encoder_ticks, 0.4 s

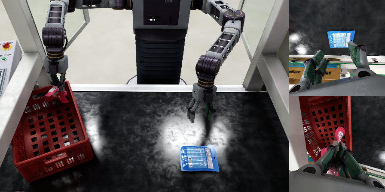R joints 121 46 -117 62 -78 83 -166, 734 -463 1077, 25 -9 -96, 5 100 -8, 6. L joints 100 18 -95 50 -90 75 -133, 824 144 1000, 35 -5 -93, -23 96 -14, 72. Torso joints 254. Camera 1509 -82 1879, -67 -1 -74, -1 100 0
3421,2572,712,2749,1161,2991,158,6,3184,2258,964,2614,1026,2899,535,72,254

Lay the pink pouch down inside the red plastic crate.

3344,2574,708,2667,1130,2871,143,6,3184,2258,964,2614,1026,2899,534,72,255
